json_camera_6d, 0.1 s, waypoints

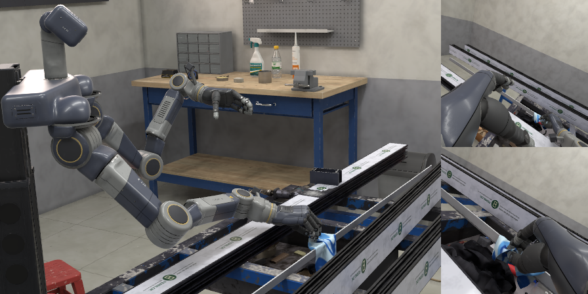R 266 254 1906, 57 76 32, 82 -49 -30, 0, tips 16 46 122, 22 56 126, 4 54 124, -12 50 122, -28 52 109. L 40 -116 2135, 33 67 -67, -94 28 -19, 96, tips 15 12 123, 21 -106 124, 4 -106 125, -13 -107 122, -28 -104 102. Camera 1520, -4 -97 -24
{"right": {"position": [0.266, 0.254, 1.906], "rotation": [0.066, -0.430, 0.900, 0.819, -0.492, -0.295], "gripper": 0.000, "thumb": [0.016, 0.046, 0.122], "index": [0.022, 0.056, 0.126], "middle": [0.004, 0.054, 0.124], "ring": [-0.012, 0.050, 0.122], "little": [-0.028, 0.052, 0.109]}, "left": {"position": [0.040, -0.116, 2.135], "rotation": [-0.058, -0.693, -0.718, -0.942, 0.277, -0.191], "gripper": 0.096, "thumb": [0.015, 0.012, 0.123], "index": [0.021, -0.106, 0.124], "middle": [0.004, -0.106, 0.125], "ring": [-0.013, -0.107, 0.122], "little": [-0.028, -0.104, 0.102]}}

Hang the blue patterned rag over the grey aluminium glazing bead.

{"right": {"position": [0.265, 0.254, 1.906], "rotation": [0.066, -0.430, 0.900, 0.819, -0.492, -0.295], "gripper": 0.001, "thumb": [0.016, 0.052, 0.119], "index": [0.021, 0.047, 0.123], "middle": [0.005, 0.052, 0.123], "ring": [-0.012, 0.050, 0.122], "little": [-0.027, 0.053, 0.109]}, "left": {"position": [0.040, -0.116, 2.135], "rotation": [-0.059, -0.693, -0.719, -0.942, 0.278, -0.191], "gripper": 0.096, "thumb": [0.015, 0.012, 0.123], "index": [0.021, -0.106, 0.124], "middle": [0.004, -0.106, 0.125], "ring": [-0.013, -0.107, 0.122], "little": [-0.028, -0.104, 0.102]}}
